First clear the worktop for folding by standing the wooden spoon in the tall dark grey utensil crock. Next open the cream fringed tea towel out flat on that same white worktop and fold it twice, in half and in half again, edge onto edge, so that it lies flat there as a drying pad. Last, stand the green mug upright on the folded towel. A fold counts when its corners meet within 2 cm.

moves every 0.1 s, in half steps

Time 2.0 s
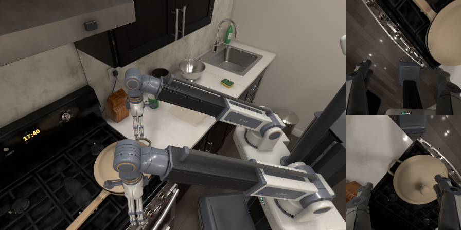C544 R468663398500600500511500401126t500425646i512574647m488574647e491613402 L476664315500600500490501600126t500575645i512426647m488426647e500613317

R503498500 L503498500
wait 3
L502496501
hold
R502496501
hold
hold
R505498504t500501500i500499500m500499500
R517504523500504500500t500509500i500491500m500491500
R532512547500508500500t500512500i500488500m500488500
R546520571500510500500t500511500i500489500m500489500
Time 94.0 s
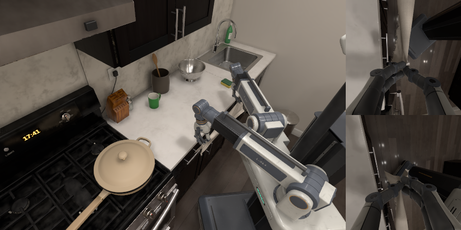C544 R628720516530592475571461441000t500492646i512502647m488503647e614667506 L551721421515598488576481438000t500507646i512497647m488495647e559663409

hold
hold
R496498502500500497500 L497500500
R481508515495500494500 L481510515496500495500
R460518532493500489500 L461518531492500491500
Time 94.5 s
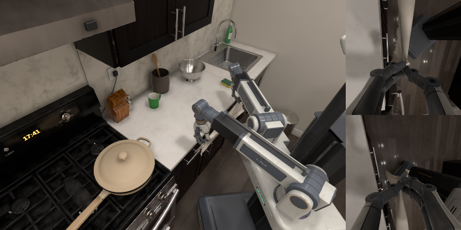C544 R627721517532591474570459442000t500492646i512502647m488503647e612668508 L550722422516598487575479438000t500507646i512497647m488495647e557664411

R443516547495500491500 L442516546492500491500
R434506553499500494500 L434506553495500494500
R430498555504500498500 L431500553
R430498555506500499500 L432498551
R432500556 L434500553507500508500
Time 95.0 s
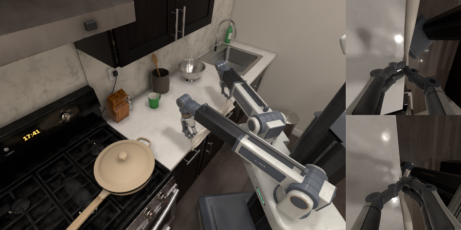C544 R610723530536589473568455442000t500492646i512502647m488503647e596670522 L533724435521596482574472439000t500507646i512497647m488495647e538667427

R433502557503500500500 L437502552512500514500
R433506557502500501500 L438506551515500519500
R433512554502500504500 L436512549518500522500
R434524553499500507500 L438522548522500524500
R439532549498498509500 L443530544520500526500
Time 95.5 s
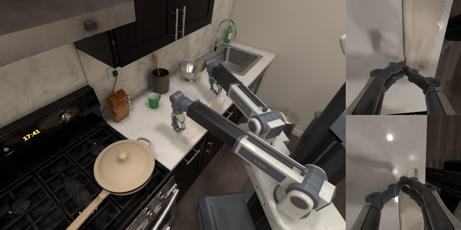C544 R592727545535590474569456442000t500492646i512502647m488503647e581673538 L516728449506600495577493436000t500507646i512497647m488495647e530668433

R450532542501500508500 L453532537519500525500
R461528533504500508500 L464528530517500521500
R479516517 L481516515
R494504505503500502500 L495504504
L501498498502500501500
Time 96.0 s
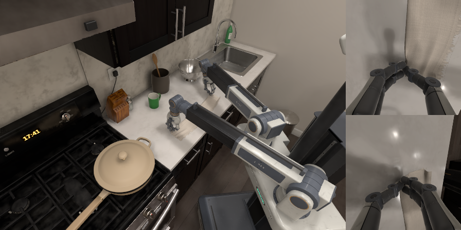C544 R583733552531592475571460442000t500492646i512502647m488503647e575677545 L508734456493600506577509437000t500507646i512497647m488495647e530673434

hold
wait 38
Li500506497
Rt500503498i500500499m500499499 Lt500497498i500500499m500501499
Rt500493500i500510500m500510500 Lt500507499i500490499m500492499
Rt500487500i500517500m500517500 Lt500514500i500483500m500485500
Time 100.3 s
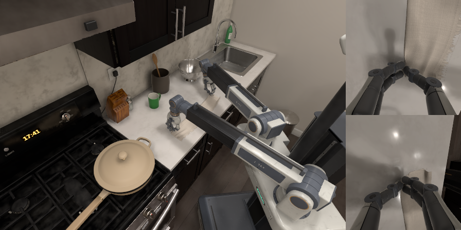C544 R583733552530592475571461442000t500489645i512506646m488507647e575677544 L508734456492600506577510437000t500510645i512493646m488492646e530673434

Rt500486500i500518500m500518500 Lt500515500i500482500m500484500
Ri500512500m500512500 Lt500510500i500488500m500489500
Rt500496500m500505500 Li500495500m500495500
Lt500501500
hold
hold
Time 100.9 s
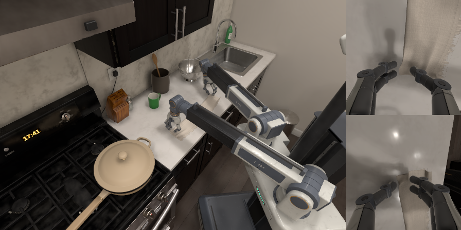C544 R583733552530592475571461442026t500478646i512521647m488521647e575677544 L508734456492600506577510437026t500522645i512479646m488479647e530673434

R496474502504500505500t500496500i500504500m500504500 L501480498t500504500i500496500m500496500
R495454504509500512500 L504464495502500501500
R511454489515500517500t500497500i500503500 L515462484500500500500
R536468470518500522500 L529474469498500496500
R555482454520500526500 L539482459495500494500
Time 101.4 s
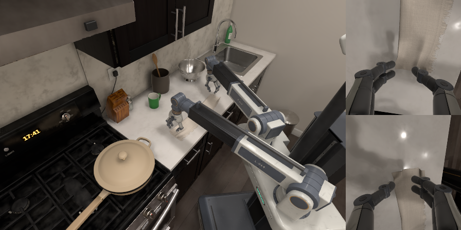C544 R587725550518597486575477438033t500474646i512525647m488525647e583668537 L511728452494600506577509437034t500526645i512475646m488475647e532668431

R562488449522500527500 L543486455493500492500
R557492453520500523500 L540492458493500492500
R548492461517500518500 L535494464493500492500
R527494478510500510500 L523496477
R512496491
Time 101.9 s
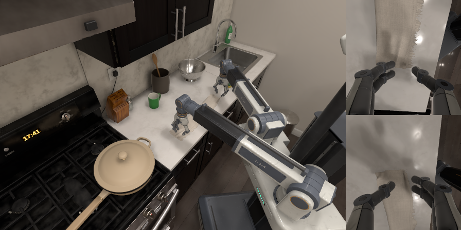C544 R598724541501600499577498437033t500474646i512525647m488525647e603666517 L520726444499600501577502436034t500526645i512475646m488475647e538666425

hold
hold
R493500502 L496500502t500504500i500496500m500496500
R488504506 L491502508502500501500t500513500i500487500m500487500
R484506508 L487504513t500520500i500479500m500479500
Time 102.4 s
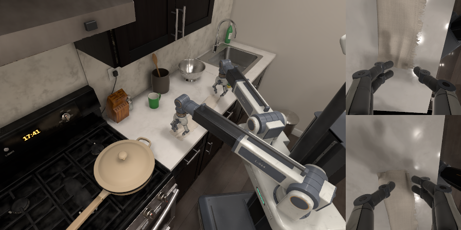C544 R596725542502600499577498437033t500474646i512525647m488525647e602666518 L518727445498600501577502436048t500533646i512468647m488469647e537667426

R484504508 L489502514503500502500t500526500i500474500m500474500
R483504509 L490502513t500521500i500478500m500478500
R484504511 L490502513
R485504509 L489502511500500503500
R487504507 L490502510502500504500i500498500
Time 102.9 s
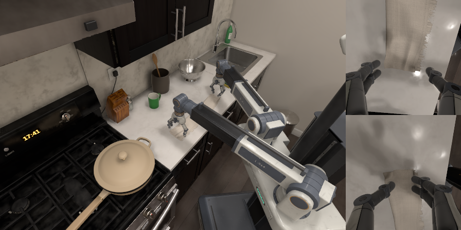C544 R592727545502600499577498437033t500474646i512525647m488525647e598667521 L515728449497600502577504436096t500557646i512444647m488444647e535668429

L495500506
R497498500
hold
hold
R504510495 L500508497
R508522493 L498518499
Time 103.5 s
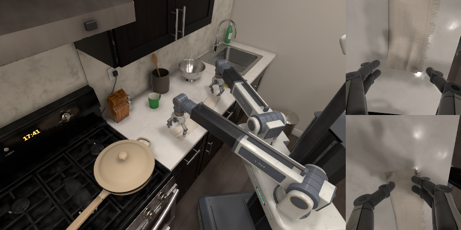C544 R591728545502600499577498437033t500474646i512525647m488525647e597669522 L515729450496600503577505436097t500557646i512443647m488443647e535668429

R511526489 L498524499
R513522487 L500522500
R513520487 L500520500
R513518490 L498518499
R508510493 L498510499
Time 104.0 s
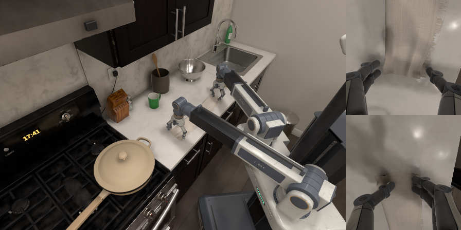C544 R594735543502600499577498437033t500474646i512525647m488525647e600674519 L514735450496600503577505436097t500557646i512443647m488443647e534674430

hold
L501498498
hold
hold
L501500498
hold
L501500498
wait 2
L502500497t500490500i500508500m500507500
L506500495t500489500i500511500m500511500
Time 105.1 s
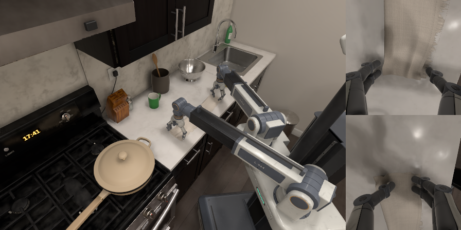C544 R594735543502600499577498437033t500474646i512525647m488525647e600674519 L514736450496600503577505436091t500555646i512447647m488446647e534674430

L508500493i500511500m500511500
R501500498 L508500493t500491500i500505500m500505500
L506500492t500478498i500514499m500514499
L508500493t500465493i500525497m500524497
R501498498 L506500492t500466492i500526496m500526496
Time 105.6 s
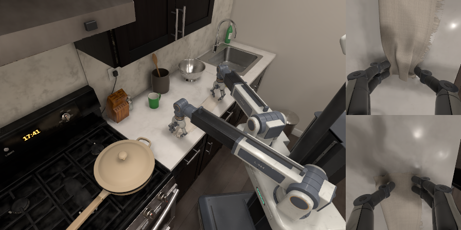C544 R594735543501600499577498437033t500474646i512525647m488525647e600674519 L516736449496600503577505436038t500524642i512469646m488468646e536675428

L504498495t500474491i500525494m500525494
Lt500487497i500516497m500516497
Lt500498502i500507500m500507500
Lt500506506i500499503m500499503
hold
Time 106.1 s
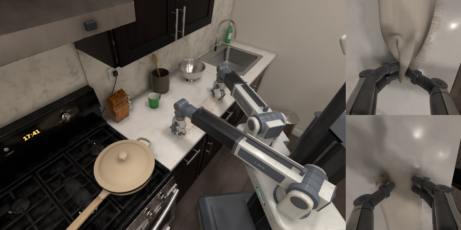C544 R594735543502600499577498437033t500474646i512525647m488525647e600674519 L516736448496600503577505436008t500511641i512485644m488485644e536675428

Rt500500499 L501498498t500505504i500498502
Lt500503502m500499501
Lt500503502i500499501m500499501
Li500499501m500498501
Lt500502501
Rt500500501 Lm500499501
R501494498 Lt500506501i500495501m500495501
R501488498 L498496499t500521503i500480503m500481503
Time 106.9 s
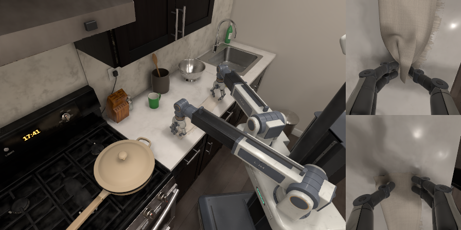C544 R594735543502600499577498437033t500474645i512525647m488525647e600674519 L516736448496600503577505436020t500518645i512481646m488480646e537675428

R501484498 L497494500500498500500t500536502i500466501m500466501
R501484498 Lt500537500i500466499m500466499
R501484498 L499498502t500532497m500476498
R501484498 L499496502t500522496
R501482498499500502500 L497494500t500510498
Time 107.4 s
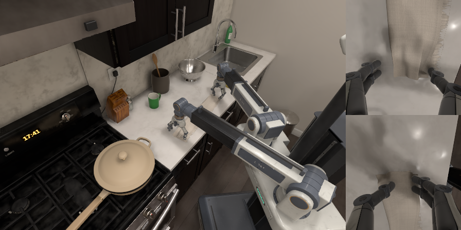C544 R594731543502600499577498437033t500474646i512525647m488525647e600671519 L516735449496600503577505437102t500563644i512445646m488444647e536674429

R501484498 L497494500t500499500i500498500m500499500
R501484498 L497496500t500494501
R500484497 L497496500
R501482498 L497496500t500497501
R501482498 L496496502
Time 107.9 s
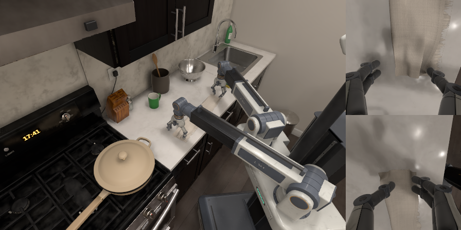C544 R594728543501600499577498437033t500474646i512525647m488525647e601669519 L515735450496600503577505437098t500558645i512443646m488444647e535674429

R501486498 L499496502
hold
hold
L502494497
L508480493
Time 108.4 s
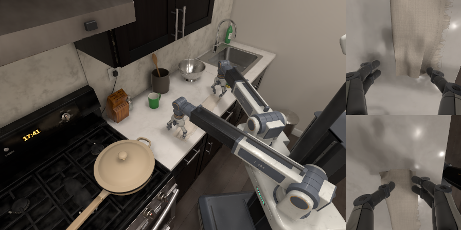C544 R594727543501600498577498437033t500474646i512525647m488525647e601667519 L515734450496600503577505437097t500558645i512443646m488444647e535673430

L515468487
L523470480
L527482475
L519492482501500498500
hold
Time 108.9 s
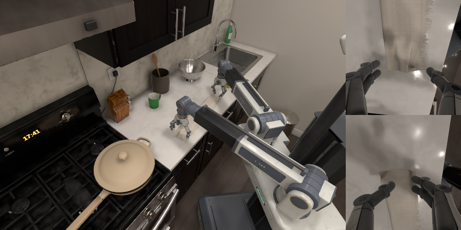C544 R595727543501600498577498437033t500474646i512525647m488525647e601667519 L520729446496600504577505437097t500558645i512443646m488444647e539669425

hold
hold
L501500493t500496500i500505500m500504500
L501502486t500489500i500513500m500512500
L500500487t500489500m500512500
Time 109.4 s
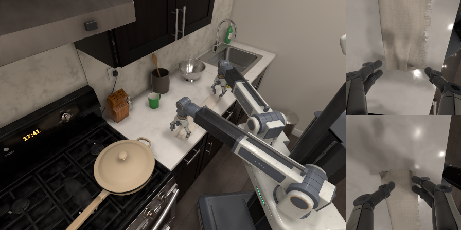C544 R594727543501600498577498437033t500474646i512525647m488525647e601667519 L519730444496600504578505437084t500552645i512451646m488450647e539669424

Lt500491500i500513500m500512500
Lt500495500i500512500m500512500
L501498498t500496500i500512500m500512500
Lt500495500i500512500m500512500
Lt500492500i500512500m500512500
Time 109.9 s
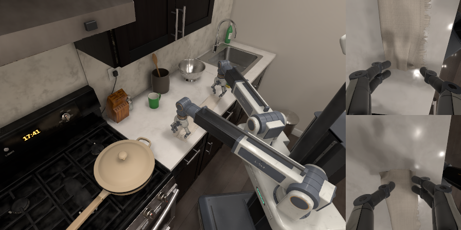C544 R594727543501600498577498437033t500474646i512525647m488525647e601667519 L519730444496600504578505437058t500543645i512468646m488467647e539669424

Lt500489500i500505500m500506500
Lt500488500i500505500m500505500
Lt500488500i500503500m500504500
Lt500497499i500504499m500505499
Lt500487496i500513497m500513497
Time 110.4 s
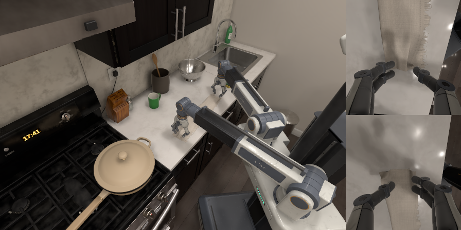C544 R594727543501600498577498437033t500474646i512525647m488525647e601667519 L519730444496600504578505437037t500529645i512475646m488475646e539669424

Lt500497500i500501500m500502500
Lt500486497i500508498m500508498
Lt500502502i500495502m500495502
Lm500495501
L501500498
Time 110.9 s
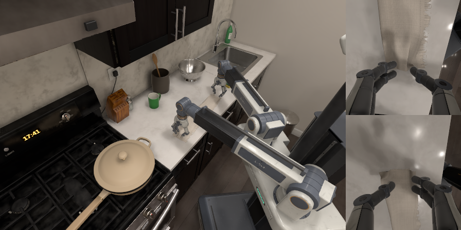C544 R594727543501600498577498437033t500474646i512525647m488525647e601667519 L519730444496600504578505437029t500524645i512477646m488477646e539669424

L497508500
L494518505m500499500
L489522507i500499500
L489522507
hold
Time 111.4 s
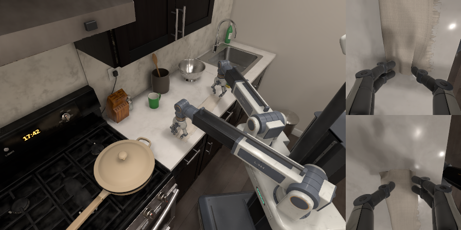C544 R594727543501600498577498437033t500474646i512525647m488525647e601667519 L517735446497600503577505437032t500525645i512476647m488475647e537673425

hold
L501498498
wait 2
L501500498
Lt500501500
L501502498
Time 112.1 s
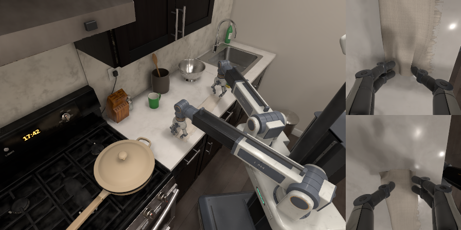C544 R594727543501600498577498437033t500474646i512525647m488525647e601667519 L517735446496600504578505437033t500526645i512475647m488475647e537674425

hold
hold
hold
L500500497498500499500
L500500497495500496500
L500502500496500495500
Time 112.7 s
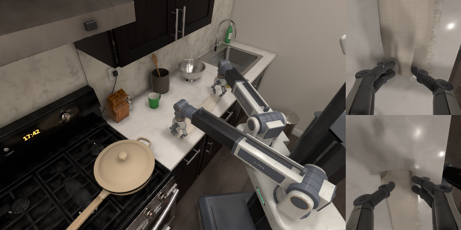C544 R594727543501600498577498437033t500474646i512525647m488525647e601667519 L517736446498600501578502437033t500526645i512475647m488475647e536674426

L500500500
L501500498
hold
hold
Lt500500501
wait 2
L502502497t500510500i500492500m500491500
L504502495498500499500t500520500i500484500m500484500
L505500494t500523499
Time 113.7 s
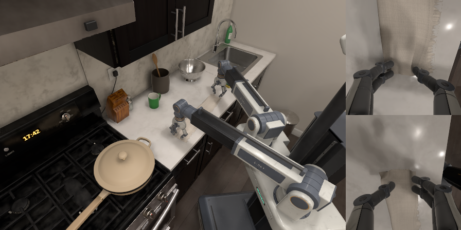C544 R594727543501600498577498437033t500474646i512525647m488525647e601667520 L517736446500600501578501437044t500531645i512470647m488469647e535674427

L505500494498500499500t500520499i500488500
L508500493t500513499i500491500m500494500
L508500493t500500501m500498500
L506500495t500493501i500495500m500499500
L506500495t500491501
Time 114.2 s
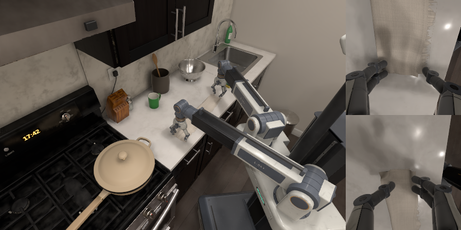C544 R594727543501600498577498437033t500474646i512525647m488525647e601667519 L519736444500600500578500437072t500547646i512458646m488459647e537675426

L506500495t500494500i500498500
L506502492i500502500m500503500
L505500494t500485498i500514499m500513499
Lt500475495i500523497m500522497
Lt500477495i500521497m500520497
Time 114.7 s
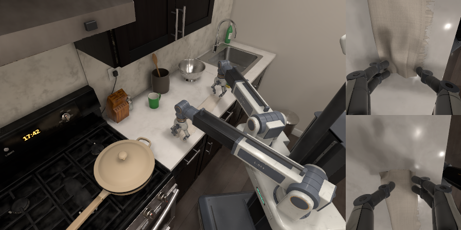C544 R594727543501600498577498437033t500474646i512525647m488525647e601667519 L520736444500600500578500437045t500530644i512467646m488468646e538675425

L501500498t500487497i500514498m500514498
Lt500496500i500508500m500507500
Lt500501502i500503501m500503501
Lt500503503i500501502
Lm500500501
Lt500502501m500500501
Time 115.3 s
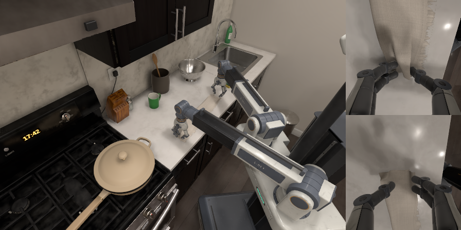C544 R594727543501600498577498437033t500474646i512525647m488525647e601667519 L520736444500600500578500437021t500520644i512481645m488482645e538675425

Lt500502501m500500501
Lt500503501i500498501m500498501
Lt500509502i500491502m500491502
Lt500518502i500481502m500480502
Lt500521501i500477501m500477501
Lt500519500i500479500m500478500
Lt500514499i500483499m500483499
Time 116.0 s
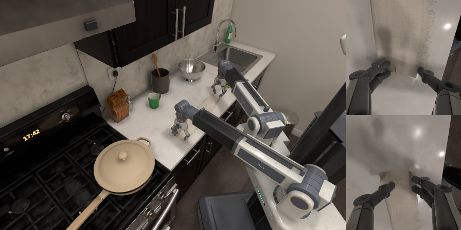C544 R595727543501600498577498437033t500474646i512525647m488525647e601667520 L520736444500600500578500437062t500541646i512462647m488462647e538674425

Lt500505499i500488499m500487499
Lt500499500i500492499
hold
L501498498i500498500m500499500
Li500498500m500498500
Lt500487499i500511501m500511501
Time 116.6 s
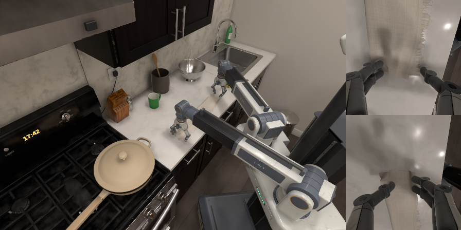C544 R594727543501600498577498437033t500474646i512525647m488525647e601667519 L520736444500600500578500437077t500544646i512451646m488450646e538675425

Lt500476495i500521499m500521499
L502496497t500502500i500503501m500503501
Lt500496500i500505500m500504500
Lt500489498i500510499m500509499
Lt500481496i500514498m500514498
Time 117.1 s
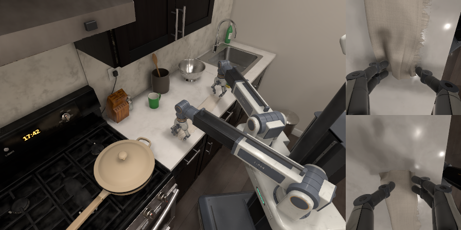C544 R594727543501600498577498437033t500474646i512525647m488525647e601667519 L520736443500600500578500437051t500530645i512463646m488462646e538674425

Lt500490498i500508499m500508499
Lt500497501i500504500m500504500
Lt500501502i500501501m500501501
Lt500501502i500500501
Li500500501
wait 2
L497478500504500505500
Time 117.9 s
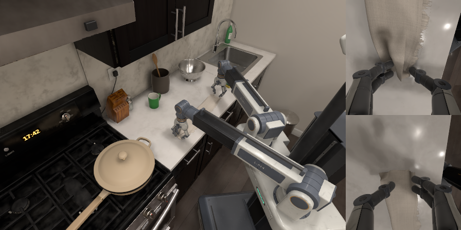C544 R594727543501600498577498437033t500474646i512525647m488525647e601667519 L520736443500600500578500437031t500521644i512472646m488472646e538674425

L493460502507500508500
L494448505507500508500t500501501
L494450505t500513501i500495500m500495500
L496468502t500522501i500486500m500487501
Lt500521500i500485500m500486500
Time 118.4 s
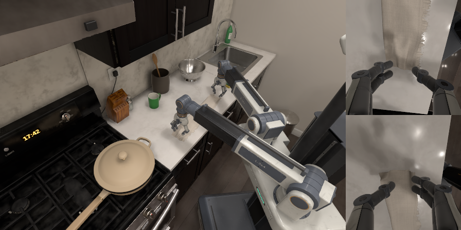C544 R594727543501600498577498437033t500474646i512525647m488525647e601667519 L519726445496600504577506437045t500531646i512468646m488468646e539666424

Lm500489500
hold
L501498498t500502500
Lt500495500i500505500m500505500
L500502500497500498500t500488500i500512500m500512500
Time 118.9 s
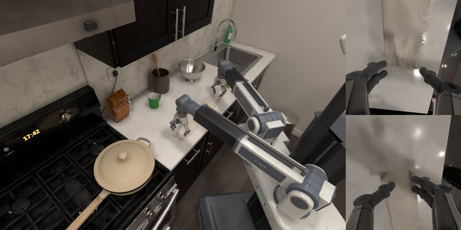C544 R594727543501600498577498437033t500474646i512525647m488525647e601667519 L518726445496600503577505437065t500541645i512459646m488459646e539666424

L500508500496500495500t500488500i500512500m500512500
L498512499t500488500i500512500m500512500
L498512499t500497500i500502500m500502500
L498510499t500486497i500511498m500511498
L500510500t500496500i500505500m500505500
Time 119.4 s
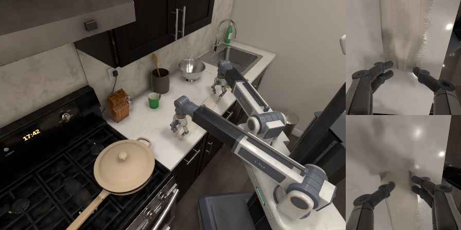C544 R594727543501600498577498437033t500474646i512525647m488525647e601667519 L518729445498600502578503437034t500525644i512474646m488474646e537669426

L500510500t500488497i500510498m500509498
L499508502t500502501i500500501m500500501
L500506500
L500506497t500505502
L500506497
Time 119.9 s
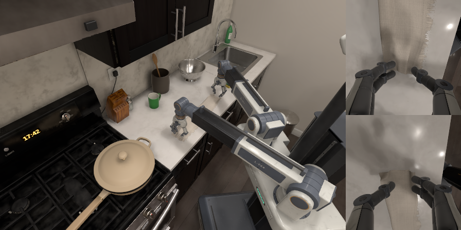C544 R594727543501600498577498437033t500474646i512525647m488525647e601667519 L518732445498600502578503437032t500525645i512476646m488476646e537671426

L501506498
L501508498
L501510498
L501508498
L501506498
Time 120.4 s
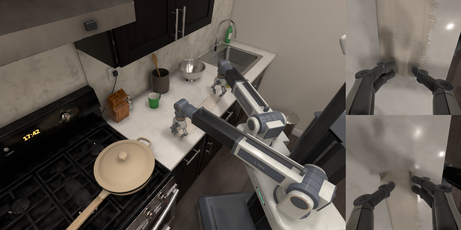C544 R594727543501600498577498437033t500474646i512525647m488525647e601667519 L518735445498600502578503437033t500526646i512476647m488476646e537673426

hold
hold
hold
Lt500495500i500505500m500505500
hold
Lt500495500i500505500
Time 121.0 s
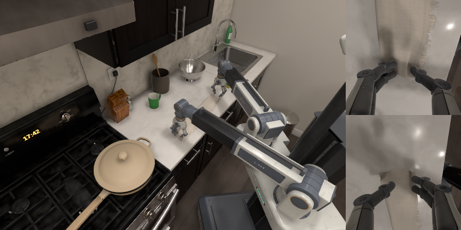C544 R594727543501600498577498437033t500474646i512525647m488525647e601667519 L518735445498600502578503437025t500522646i512479647m488479646e537674426

Lt500495500i500505500m500505500
Lt500495500i500505500m500505500
Lt500495500i500505500
Lt500495500i500505500m500505500
Lt500495500i500505500m500505500
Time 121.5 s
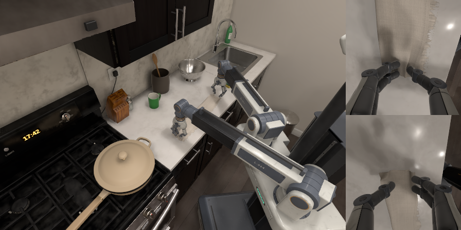C544 R594727543501600498577498437033t500474646i512525647m488525647e601667519 L518735445498600502578503437012t500515646i512486647m488486647e537674426

Lt500495500i500505500m500505500
Lt500495500i500505500m500505500
Lt500495500i500505500m500505500
Lt500495500i500505500m500505500
Lt500495500i500505500m500505500
